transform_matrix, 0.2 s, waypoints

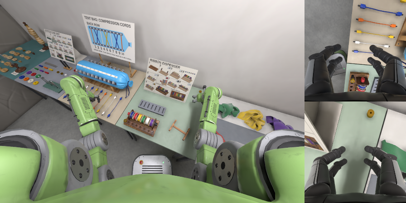R 581 -393 78, 41 -10 -91, -11 -99 6, 46, tips 18 -31 147, 18 31 146, -18 31 147, -18 -31 147. L 466 422 177, 10 13 -99, 96 -28 6, 69, tips 18 43 147, 18 -43 147, -18 -43 147, -18 43 147. Base. Head 0 57. Camera 103 0 800, 54 0 -84, 0 -100 0
right matrix: 0.907 -0.106 0.409 0.581 -0.072 -0.993 -0.097 -0.393 0.416 0.059 -0.908 0.078; gripper: 0.046; thumb: 0.018 -0.031 0.147; index: 0.018 0.031 0.146; middle: -0.018 0.031 0.147; ring: -0.018 -0.031 0.147
left matrix: 0.265 0.959 0.098 0.466 0.952 -0.276 0.129 0.422 0.151 0.060 -0.987 0.177; gripper: 0.069; thumb: 0.018 0.043 0.147; index: 0.018 -0.043 0.147; middle: -0.018 -0.043 0.147; ring: -0.018 0.043 0.147
base: 0.000 0.000 0.000
head: 0.002 0.999

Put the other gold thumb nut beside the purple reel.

right matrix: 0.885 -0.162 0.437 0.640 -0.125 -0.986 -0.113 -0.438 0.449 0.046 -0.892 0.075; ring: -0.018 -0.030 0.147
left matrix: 0.259 0.961 0.099 0.466 0.955 -0.270 0.122 0.422 0.144 0.063 -0.988 0.177; gripper: 0.070; thumb: 0.018 0.042 0.147; index: 0.018 -0.042 0.147; middle: -0.018 -0.042 0.147; ring: -0.018 0.042 0.147
head: -0.001 0.999
